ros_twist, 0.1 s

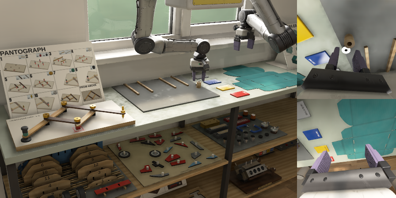R 165 -447 189, 0 0 -100, 0 -100 0, 94. L 164 -138 50, 0 0 -100, 50 87 0, 38. Base. Camera -1130 929 600, 80 -47 -38, -50 -87 2

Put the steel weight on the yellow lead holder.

right_twist: {linear: {x: 0.000, y: 0.000, z: 0.000}, angular: {x: 0.00, y: 0.00, z: 0.00}}
right_gripper: {position: 0.094}
left_twist: {linear: {x: -0.003, y: -0.003, z: -0.064}, angular: {x: 0.00, y: 0.00, z: 0.00}}
left_gripper: {position: 0.038}
cmd_vel: {linear: {x: 0.000, y: 0.000}, angular: {z: 0.00}}
